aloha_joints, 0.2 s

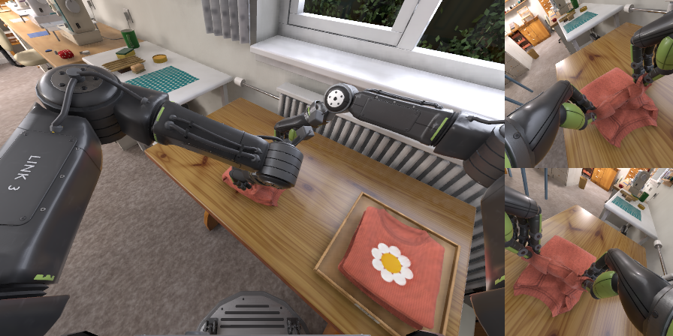R joints 90 38 -95 83 112 -51 -15, 538 -92 87, -18 13 -97, 57 82 0, 0, tips 15 39 124, 22 51 126, 5 49 126, -13 47 122, -28 49 110. L joints 101 6 -106 111 67 -100 155, 430 -12 88, 17 -15 -97, -70 -72 -1, 0, tips 16 -39 125, 21 -54 127, 5 -50 126, -13 -47 122, -28 -49 109. Torso joints 285. Base. Head 0 49. Camera 101 -2 511, 66 0 -75, 0 -100 0
[1.764, 0.103, -1.842, 1.933, 1.163, -1.745, 2.700, 0.00, 0.016, -0.039, 0.125, 0.021, -0.054, 0.127, 0.005, -0.050, 0.126, -0.013, -0.047, 0.122, -0.028, -0.049, 0.109, 1.567, 0.670, -1.660, 1.443, 1.962, -0.890, -0.264, 0.00, 0.015, 0.039, 0.124, 0.022, 0.051, 0.126, 0.005, 0.049, 0.126, -0.013, 0.047, 0.122, -0.028, 0.049, 0.110, 0.285, 0.000, 0.000, 0.000, -0.002, 0.851]

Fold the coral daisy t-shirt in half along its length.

[1.813, 0.164, -1.837, 1.946, 1.187, -1.726, 2.640, 0.00, 0.017, -0.060, 0.116, 0.020, -0.037, 0.120, 0.005, -0.044, 0.122, -0.013, -0.047, 0.122, -0.028, -0.050, 0.109, 1.596, 0.612, -1.644, 1.386, 1.971, -0.920, -0.240, 0.00, 0.021, 0.078, 0.101, 0.018, 0.024, 0.112, 0.005, 0.035, 0.118, -0.013, 0.047, 0.122, -0.028, 0.049, 0.110, 0.288, 0.000, 0.000, 0.000, -0.002, 0.851]
